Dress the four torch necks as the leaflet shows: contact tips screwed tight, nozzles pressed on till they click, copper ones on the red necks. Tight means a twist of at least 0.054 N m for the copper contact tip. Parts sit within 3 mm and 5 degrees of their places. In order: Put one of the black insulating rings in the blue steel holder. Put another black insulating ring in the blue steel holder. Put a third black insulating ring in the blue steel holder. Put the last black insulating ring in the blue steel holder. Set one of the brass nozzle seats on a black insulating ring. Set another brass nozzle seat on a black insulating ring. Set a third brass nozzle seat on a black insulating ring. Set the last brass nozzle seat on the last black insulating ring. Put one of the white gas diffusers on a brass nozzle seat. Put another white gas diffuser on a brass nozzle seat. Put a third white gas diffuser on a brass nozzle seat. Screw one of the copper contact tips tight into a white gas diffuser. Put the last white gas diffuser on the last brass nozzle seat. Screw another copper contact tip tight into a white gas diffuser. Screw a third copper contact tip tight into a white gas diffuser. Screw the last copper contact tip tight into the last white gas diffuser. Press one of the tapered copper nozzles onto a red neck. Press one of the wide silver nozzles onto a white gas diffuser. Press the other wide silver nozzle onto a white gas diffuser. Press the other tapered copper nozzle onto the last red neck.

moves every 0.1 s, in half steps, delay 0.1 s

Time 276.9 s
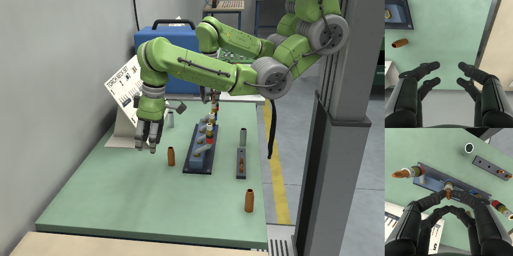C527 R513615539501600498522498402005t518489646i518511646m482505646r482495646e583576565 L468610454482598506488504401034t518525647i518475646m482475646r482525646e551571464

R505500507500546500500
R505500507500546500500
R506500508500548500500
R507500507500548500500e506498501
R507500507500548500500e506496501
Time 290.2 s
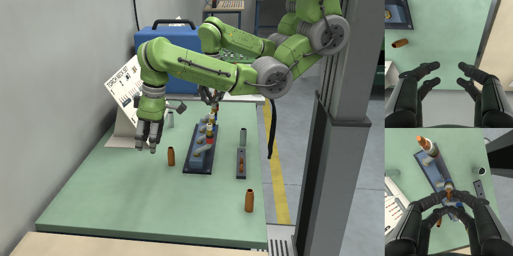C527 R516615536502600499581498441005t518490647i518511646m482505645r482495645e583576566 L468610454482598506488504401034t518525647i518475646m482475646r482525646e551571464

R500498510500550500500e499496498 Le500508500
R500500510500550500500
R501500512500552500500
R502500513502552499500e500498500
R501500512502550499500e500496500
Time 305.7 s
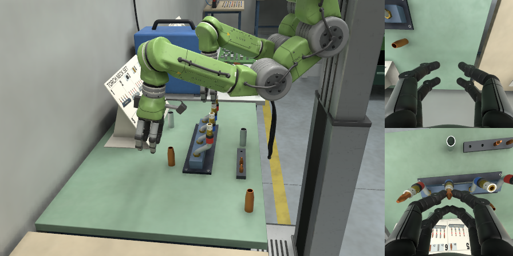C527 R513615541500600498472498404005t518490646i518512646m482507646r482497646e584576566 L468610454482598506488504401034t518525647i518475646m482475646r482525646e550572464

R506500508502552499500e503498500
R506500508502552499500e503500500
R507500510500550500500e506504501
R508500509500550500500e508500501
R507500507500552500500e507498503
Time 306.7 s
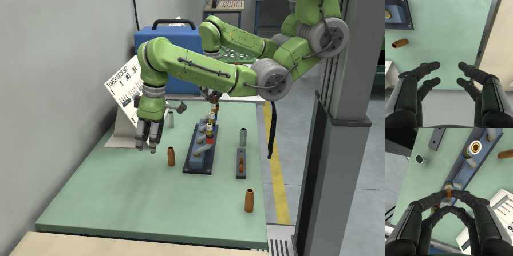C527 R516615545499600499405499470005t518490646i518512646m482507646r482497646e587576566 L468610454482598506488504401034t518525647i518475646m482475646r482525646e550572464

R509498503501550502500e509498503
R509498503500550500500
R508498501500552500500
R509500499500552500500
R509500499500550500500
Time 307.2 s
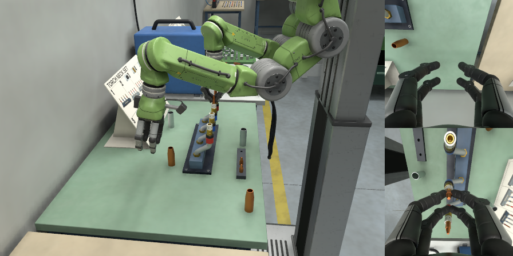C527 R518615545498600500402498518005t518490646i518511646m482507646r482497646e588578567 L468610454482598506488504401034t518525647i518475646m482475646r482525646e550572464

R509498499500546500500i499477488
R508498497500540500500i499477488
R506500498500530500500t501517491i499477488
R506498498500520500500i499477488
R504498499500510500500i499477488
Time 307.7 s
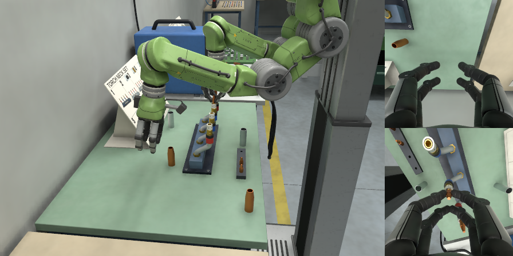C527 R519615545499600501413498549005t519490646i518512646m482507646r482497646e589579567 L468610454482598506488503401034t518525647i518475646m482475646r482525646e550572464

Rt500516492i499476488
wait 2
Rt500508496i499487495m500488494r500513494
Rt501500500i500499500m500499500r500501500
Rt500499500i500501500m500501500r500499500
Rt500499500i500502500m500501500r500499500
Rt500498499i500502499m500502499r500498499
Rt500498499i500502499m500502499r500498499
Rt500492500i500508500m500510500r500488500
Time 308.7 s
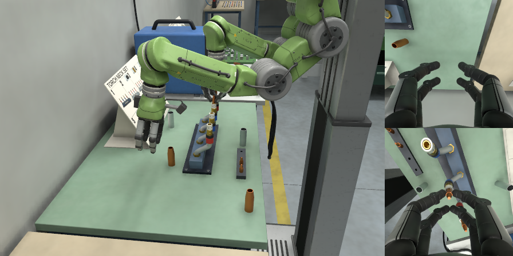C527 R519615545499600501413498550011t519487646i518514646m482509646r482494646e589579567 L468610454482598506488503401034t518525647i518475646m482475646r482525646e550572464

Ri500509500m500511500r500486500
Ri500506501m500509501
Ri500501500r500493500
Rt500499500
Rm500501500
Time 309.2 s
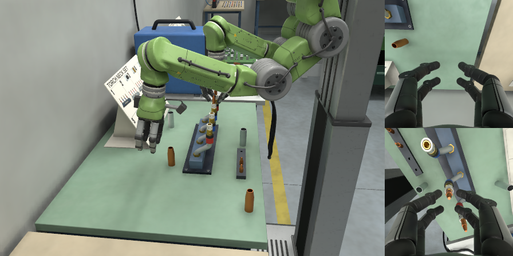C527 R519615545499600501413498550026t519480646i518522647m482520647r482480646e589579567 L468610454482598506488503401034t518525647i518475646m482475646r482525646e550572464

R501500502500494500500
R501500502500486500500
R500500503498474501500
R498498504498460501500
R496498505500448500500
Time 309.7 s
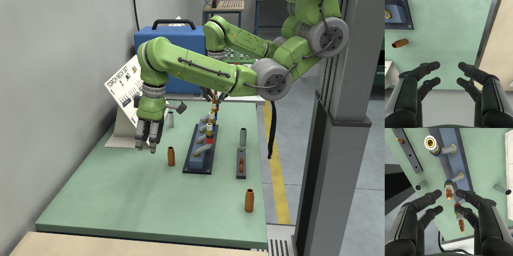C527 R519615545498600500407498536026t519479646i518521646m482521647r482479646e589579567 L468610454482598506488503401034t518525647i518475646m482475646r482525646e550572464

R495498503500440500500
R493500500500436500500
R493500500500436500500
R492498499501434502500e496482498 Le500502500
R492498499501434502500
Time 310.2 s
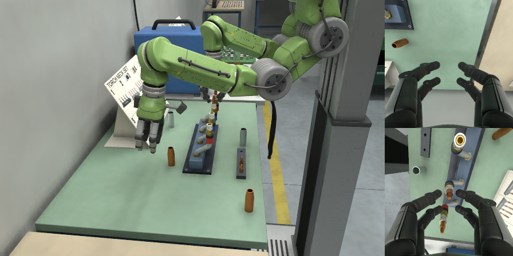C527 R516615545499600499402499480026t519479646i518521646m482521647r482479646e587575567 L468610454482598506488503401034t518525647i518475646m482475646r482525646e550572464

R493498497500434500500
R495498496500434500500
R495496496498434501500
R495498496498434501500
R495498496500434500500
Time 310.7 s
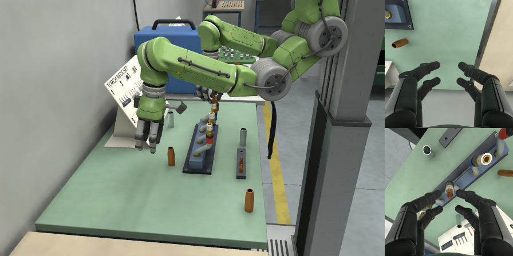C527 R514615543499600498433498426026t519479646i518521646m482521647r482479646e586572566 L468610454482598506488503401034t518525647i518475646m482475646r482525646e550572464

R497498492500434500500
R498498490500434500500
R499500488500434500500
R500500490500434500500
R502498489498434501500
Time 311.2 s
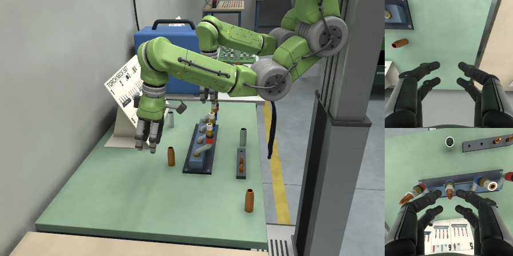C527 R513615540501600498490498401026t519479646i518521646m482521647r482479646e584570566 L468610454482598506488503401034t518525647i518475646m482475646r482525646e550572464

R503498491498434501500
R503500491501434502500
R503500491501436502500
R504500492500436500500
R507498493500434500500
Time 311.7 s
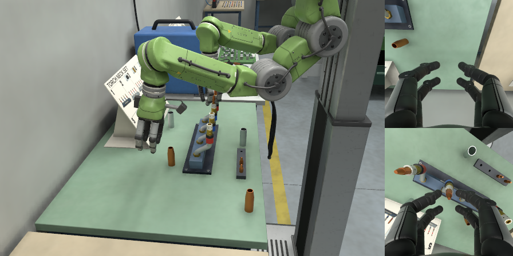C527 R514615538501600499550499413026t519479646i518521646m482521647r482479646e584567566 L468610454482598506488503401034t518525647i518475646m482475646r482525646e550572464

R509498492500434500500
R509498492500434500500
R510500493500434500500
R509498496498434501500
R512500496500434500500
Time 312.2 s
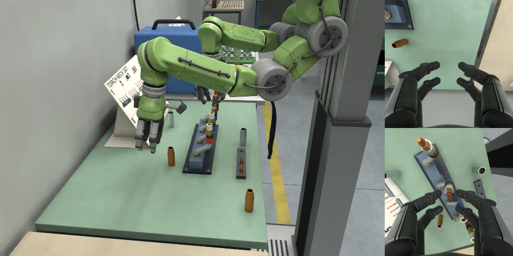C527 R517615536502600500591498459026t519479646i518521646m482521647r482479646e586565567 L468610454482598506488503401034t518525647i518475646m482475646r482525646e550572464

R513500498500434500500
R513500498500436500500e508502504
R512500499500436500500e508504504
R514500502500434500500e508504504
R512498504500434500500e509506503
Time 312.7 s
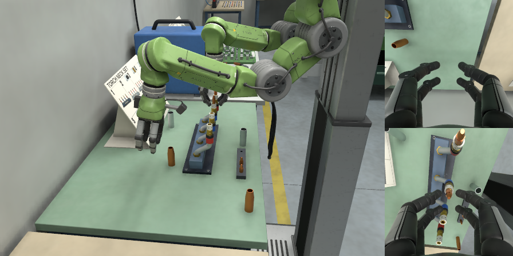C527 R519615536502600501598498520026t519479646i518521646m482521647r482479646e588564568 L468610454482598506488503401034t518525647i518475646m482475646r482525646e550573464

R512500504500434500500e508508504 Le503494500
R512500504500434500500e508506504
R511498505500434500500e508502504
R509498506500434500500e507504503
R508500509500434500500e508502501
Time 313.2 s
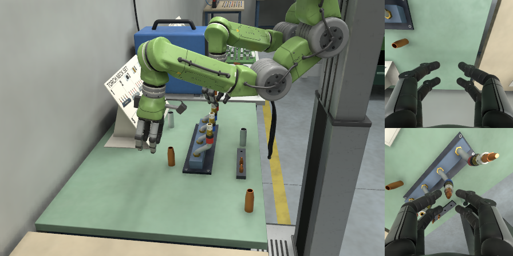C527 R522615538501600502567498574026t519479646i518521646m482521647r482479646e590566569 L468610454482598506488504401034t518525647i518475646m482475646r482525646e550572464

R508500509500434500500e508502501
R507498510500434500500e506500501
R505500511500438500500e506502501
R504500509500444500500e504504499 Le500500500
R505500507500454500500e503500500
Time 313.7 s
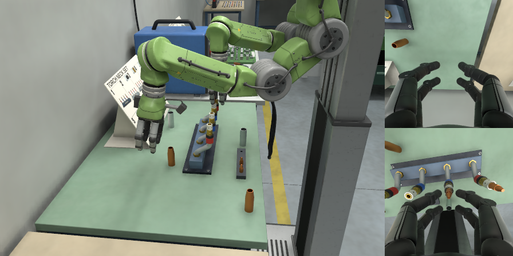C527 R522615541500600502513498599026t519479646i518521646m482521647r482479646e592566570 L468610454482598506488503401034t518525647i518475646m482475646r482525646e550572464

R502498506500466500500e502500499
R501500504500480500500e499504498 Le500498500
R501500502
hold
hold
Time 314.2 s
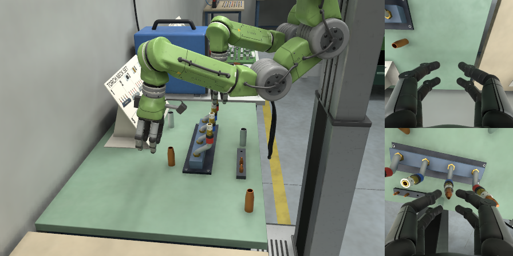C527 R522615542499600502491498600026t519479646i518521646m482521647r482479646e593567569 L468610454482598506488504401034t518525647i518475646m482475646r482525646e550572464

hold
R503498500
hold
R502498499t500502500i500498500m500497500r500502500
Rt500505500i500495500m500495500r500504500
Rr500504500
Rt500505500i500495500m500495500r500504500
Rt500505500i500495500m500495500r500505500
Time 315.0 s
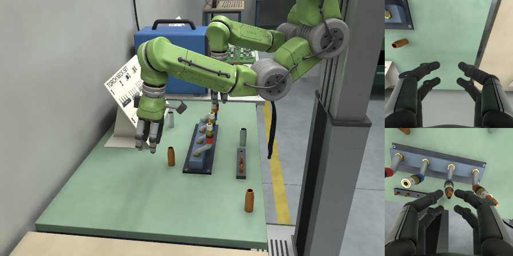C527 R522615542499600502492498600017t519484646i518517646m482516647r482483646e592567569 L468610454482598506488503401034t518525647i518475646m482475646r482525646e550572464

Rt500505500i500495500m500495500
Rt500505500i500495500m500495500r500505500
Rt500505500i500499500m500495500r500505500
Rt500499500m500495500r500505500
Ri500500499m500495500r500505500
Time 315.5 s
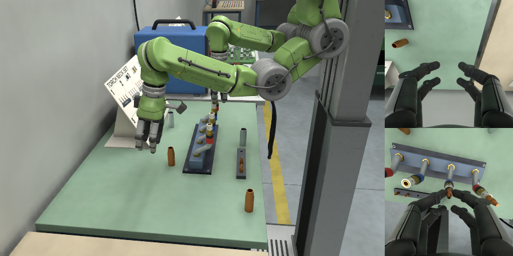C527 R522615542499600502492498600009t519489647i518514647m482510647r482489647e592567569 L468610454482598506488503401034t518525647i518475646m482475646r482525646e550572464

Rm500495500r500505500
Rr500505500
Rt500508497i500490496m500492495r500508496
R502498499500506500500t500514494i500481492m500483490r500517491
R502498496500516500500t500518492i500475488m500476486r500523486
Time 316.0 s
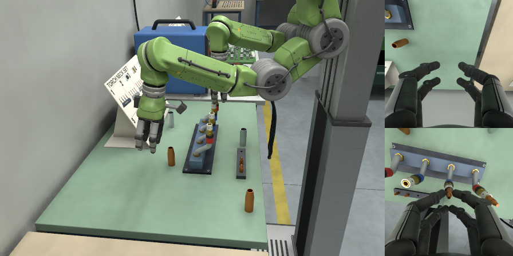C527 R522615542499600502492498600008t519489646i518513646m482506646r482494647e592567569 L468610454482598506488503401034t518525647i518475646m482475646r482525646e550572464

R502498496500526500500m500477487
R501498494500536500500
R501498492500544500500
R501498492500548500500
R500498493500550500500
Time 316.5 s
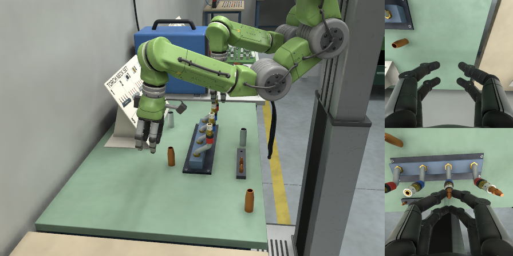C527 R522615540500600502524498597005t519490646i518512646m482505646r482494646e591569569 L468610454482598506488503401034t518525647i518475646m482475646r482525646e550572464

R498498494500552500500
R498500494501552502500
R497500495501552502500
R497500495500552500500
R495500496500550500500
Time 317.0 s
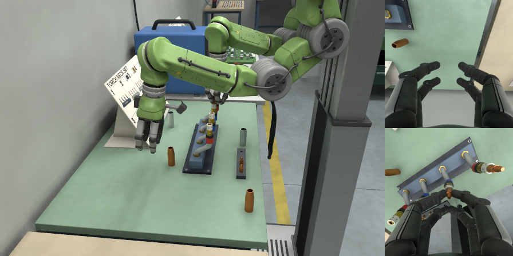C527 R522615538501600502567498574005t519490646i518512646m482505646r482494646e589572568 L468610454482598506488503401034t518525647i518475646m482475646r482525646e550572464

R495498496500550500500
R495498496500552500500
R493500497500552500500
R494500499500550500500
R494498499500550500500
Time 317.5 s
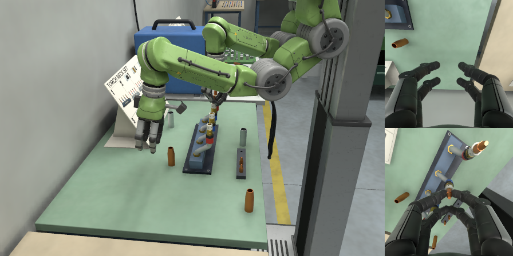C527 R520615536502600501594498534005t519490646i518512646m482505646r482494646e586574567 L468610454482598506488503401034t518525647i518475646m482475646r482525646e550572464

R494498499500550500500
R493498500500552500500
R494498502501552502500e495498496
R494500502501550502500e496498498
R495500503500550500500e496498498
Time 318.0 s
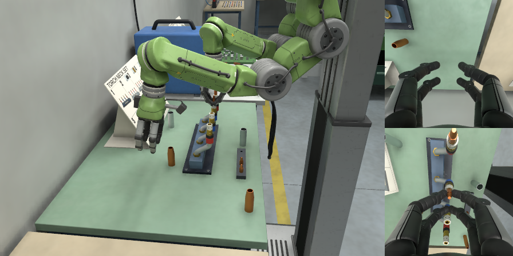C527 R518615536502600501599498486005t519490646i518512646m482505646r482494646e584576566 L468610454482598506488503401034t518525647i518475646m482475646r482525646e550572464

R495500503500552500500e496498498
R493500505500552500500
R495498506500550500500
R496500505500550500500e499500498
R497500507501552502500e500498500
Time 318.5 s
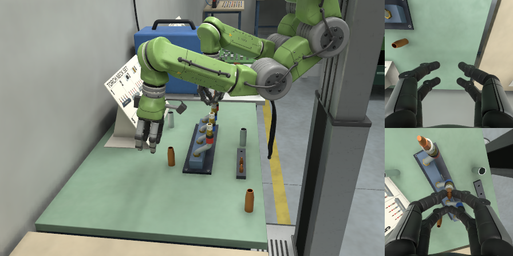C527 R516615536502600499581498441005t519490646i518512646m482505646r482494646e582576565 L468610454482598506488503401034t518525647i518475646m482475646r482525646e550571464

R497500507500552500500e500498500
R499500508500550500500
R499500508500550500500
R499500508500552500500e500504500
R500500510500552500500e503496500 Le500500500
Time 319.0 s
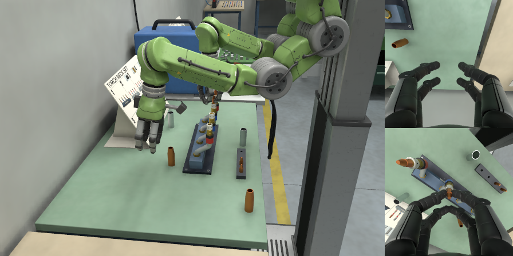C527 R514615538502600499544498410005t519490646i518512646m482505646r482494646e582576565 L468610454482598506488503401034t518525647i518475646m482475646r482525646e551571464

R501500509501550502500e503498500
R501500509501550502500e503504500
R501500509500552500500e503502500
R503500508500552500500e503498500
R505498507500552500500e506500501
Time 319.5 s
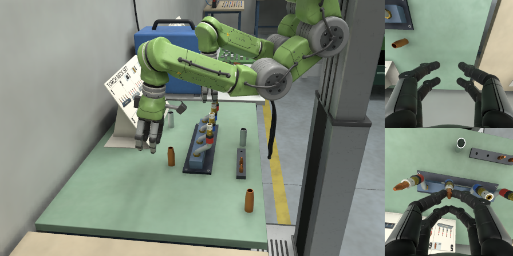C527 R513615540501600498496498400005t519490646i518512646m482505646r482494646e583576565 L468610454482598506488503401034t518525647i518475646m482475646r482525646e550571464

R506498508498550501500e507500503
R506498508500550500500e508500501
R507498507500552500500e506502501
R508500509500552500500e508500501
R510500508500550500500e508498501
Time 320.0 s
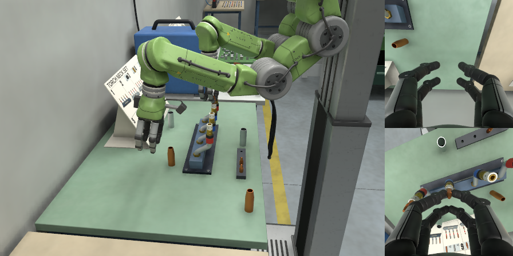C527 R513615542500600498450498414005t519490646i518512646m482505646r482494646e584576566 L468610454482598506488504401034t518525647i518475646m482475646r482525646e551572464

R509500506500550500500e508500501
R511500505500552500500e508500501
R511500505500552500500e507500503
R511500505500550500500
R512500504500550500500
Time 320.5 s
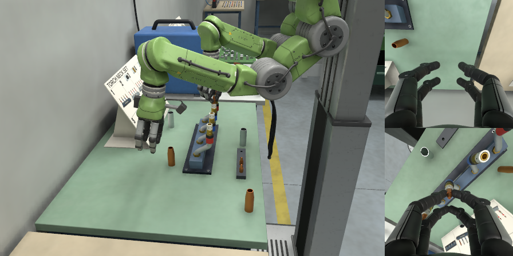C527 R515615544499600498415498448005t519491646i518512646m482505646r482494646e586576566 L468610454482598506488503401034t518525647i518475646m482475646r482525646e551572464

R511500502500550500500e507498503 Le500502500
R510500500500550500500e507494503
R510502500500552500500e506498501
R510500500500552500500e504502502
R509500499500550500500
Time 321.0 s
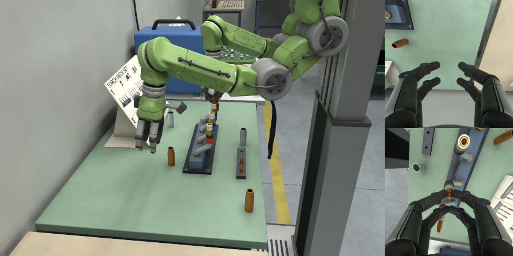C527 R517615545498600499400498493005t519491646i518512646m482505646r482494646e588576567 L468610454482598506488503401034t518525647i518475646m482475646r482525646e550572464

R509500499500550500500
R509500499500550500500
R508500497502546499500
R508500497500540500500
R508500497500530500500
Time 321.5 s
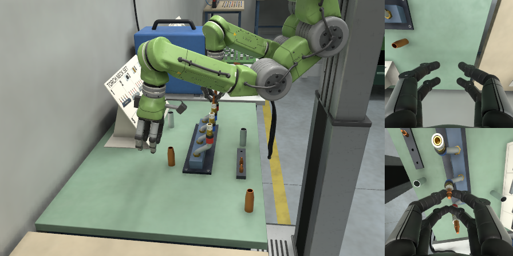C527 R519615545498600500408498538005t519491646i518512646m482505646r482494646e589578567 L468610454482598506488503401034t518525647i518475646m482475646r482525646e550572464

R506500498500520500500
R504500499500510500500
R504500499500504500500
hold
hold
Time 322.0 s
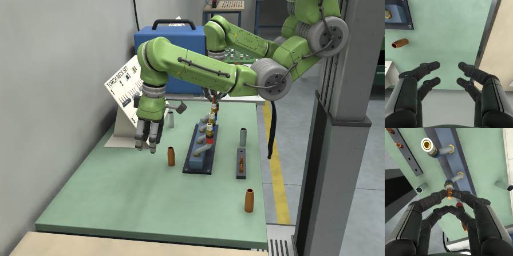C527 R519615545498600500414498550005t519491646i518512646m482505646r482494646e589579568 L468610454482598506488503401034t518525647i518475646m482475646r482525646e550572464

Rt500508497i500487495m500488495r500511495
Rt499500500i500499500m500499500r500501500
Rt500499500i500501500m500501500r500499500
Rt500498500i500501500m500501500r500499500
Rt500498499i500501499m500502499r500498499
Rt500497499i500502499m500502499r500498499
Rt500492500i500508500m500512500r500489500
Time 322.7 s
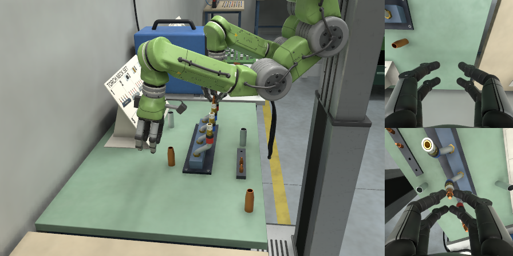C527 R520615545498600500414498550012t518488646i518516646m482508646r482492646e589579568 L468610454482598506488503401034t518525647i518475646m482475646r482525646e550572464

Rt500492501i500510500m500513501r500488501
Ri500507501
Ri500501500
Rt500499500i500498500
Rt500499500i500497500m500501500r500499500
R500498500500494500500
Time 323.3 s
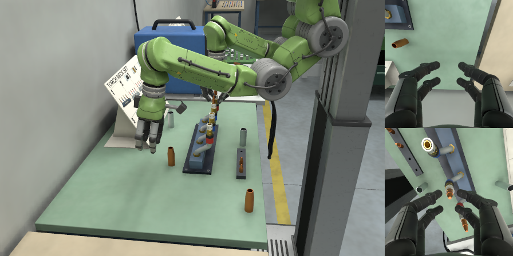C527 R520615545498600500414498550027t519480647i518522647m482520647r482480647e589579568 L468610454482598506488503401034t518525647i518475646m482475646r482525646e550572464

R498498501500486500500
R498498504500474500500
R498498504500460500500
R495498503500448500500
R493500505500438500500
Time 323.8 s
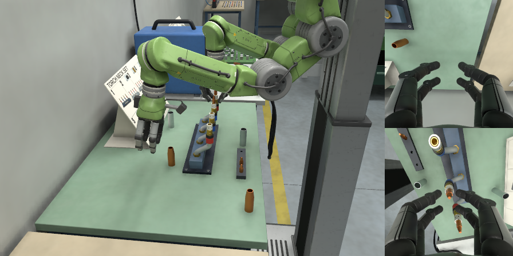C527 R518615545498600500404499527026t519479647i518521647m482521647r482479647e589577567 L468610454482598506488503401034t518525647i518475646m482475646r482525646e550572464

R492500503500434500500
R493500500500434500500
R492500499500434500500
R491498497498434501500
R492498496498432501500
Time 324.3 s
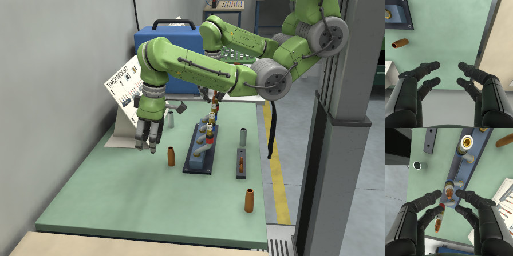C527 R516615544499600499406499466026t519479647i518521647m482521647r482479647e587575566 L468610454482598506488503401034t518525647i518475646m482475646r482525646e550572464

R494500495501432502500
R494500495501434502500
R495498493500434500500
R495498493500434500500
R497498492498434501500
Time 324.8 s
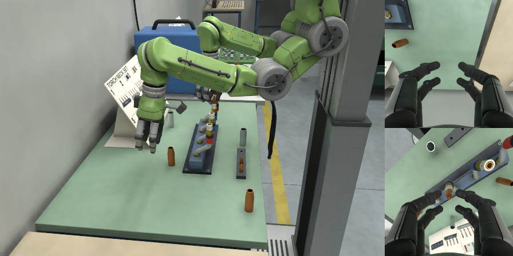C527 R514615542500600499445499417026t519479647i518521647m482521647r482479647e585572566 L468610454482598506488503401034t518525647i518475646m482475646r482525646e550572464

R499498491498434501500
R500500490500432500500
R500500490500432500500
R501500492500434500500
R503500491500434500500
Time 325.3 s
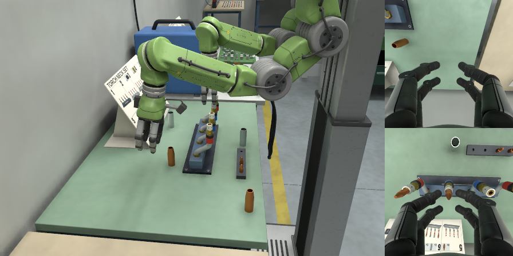C527 R513615539501600498505498400026t519479647i518521647m482521647r482479647e584570566 L468610454482598506488503401034t518525647i518475646m482475646r482525646e550572464

R503498491500434500500
R505500489500434500500
R506498491498434501500
R507498493498434501500
R508498494500432500500
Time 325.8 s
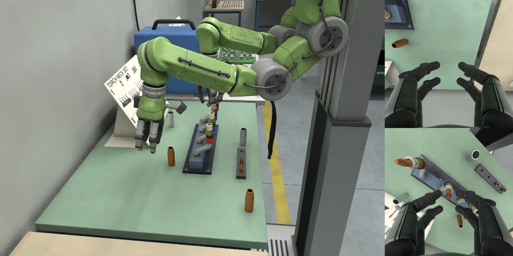C527 R515615537502600499563498422026t519479647i518521647m482521647r482479647e584567566 L468610454482598506488503401034t518525647i518475646m482475646r482525646e550572464

R507498495501434502500
R509500496500434500500
R511498495500432500500
R512498496500434500500
R513498498498434501500
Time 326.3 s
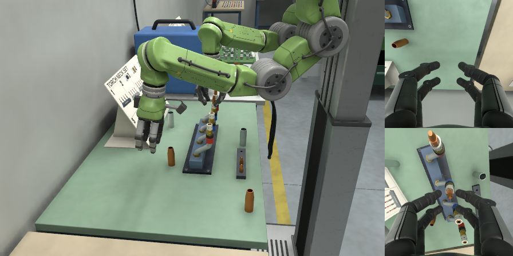C527 R517615536502600500597498476026t519479647i518521647m482521647r482479647e586564567 L468610454482598506488503401034t518525647i518475646m482475646r482525646e550572464

R514498500500434500500
R514498500500432500500e508504504
R512498499500432500500e508508504
R511500502500434500500e508508504 Le500500500
R511498505500434500500e509502503
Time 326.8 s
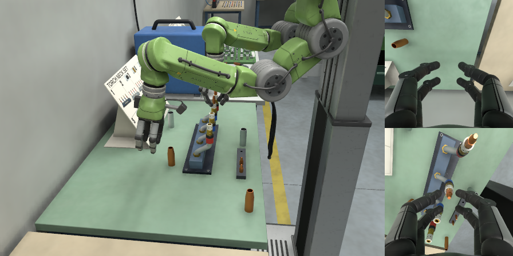C527 R520615536501600501593498538026t519479647i518521647m482521647r482479647e588565568 L468610454482598506488503401034t518525647i518475646m482475646r482525646e550572464

R511500505500434500500e509504503
R511500505500434500500
R512500506500436500500
R510500508500442500500
R507500507500454500500
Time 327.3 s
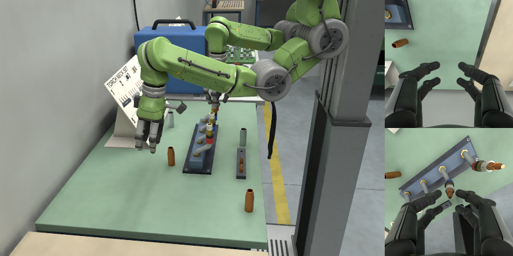C527 R522615538501600502554498584026t519479647i518521647m482521647r482479647e591563569 L468610454482598506488503401034t518525647i518475646m482475646r482525646e550572464

R505500507500468500500
R502498503500480500500
hold
hold
hold
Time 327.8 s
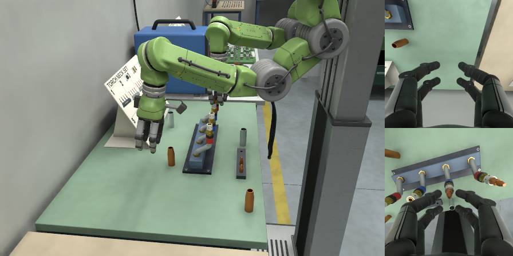C527 R522615539500600502534498594026t519479647i518521647m482521647r482479647e592562569 L468610454482598506488503401034t518525647i518475646m482475646r482525646e550572464

hold
R504500499e500512500 Le500498500
Rt500503500i500497500m500497500r500503500e502516503
Rt500505500i500495500m500495500r500505500
Rt500505500i500495500m500495500r500505500
Rt500505500i500495500m500495500r500505500
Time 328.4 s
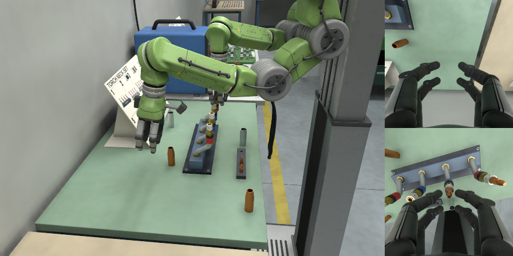C527 R523615539500600502534498594019t519483647i518518647m482518647r482482647e592564570 L468610454482598506488504401034t518525647i518475646m482475646r482525646e550572464

Rt500505500i500495500m500495500r500505500
Rt500505500i500495500m500495500r500505500
Rt500505500i500499500m500494500r500505500
Rt500503500m500494500r500505500
Rt500500499m500494500r500505500
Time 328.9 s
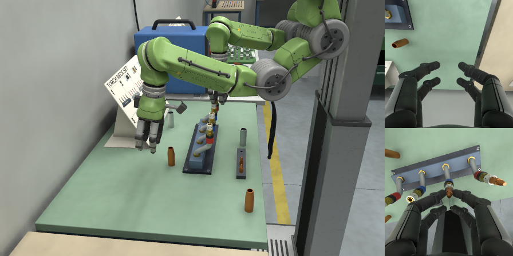C527 R523615539500600502534498594010t519488647i518515647m482511647r482489647e592564570 L468610454482598506488503401034t518525647i518475646m482475646r482525646e550572464

Rm500494500r500506500
R503500500t500506498i500492497m500494497r500506497
Rt500515494i500480491m500483490r500517490
Rt500522489i500470484m500473482r500527482
R502498499500506500500t500523488i500468482m500471481r500529482
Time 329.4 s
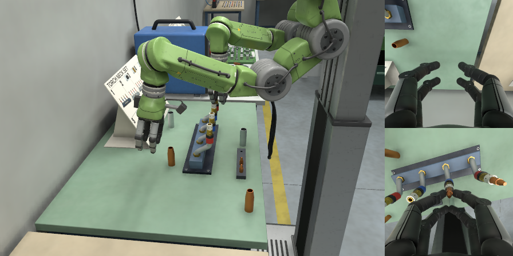C527 R523615539500600502534498594007t519490646i518513646m482505646r482494645e592564570 L468610454482598506488503401034t518525647i518475646m482475646r482525646e550572464

R500498497500514500500m500472482r500528482e496512498 Le500498500
R499498496498524501500
R498498497498532501500
R497498495500538500500
R498498497501542502500
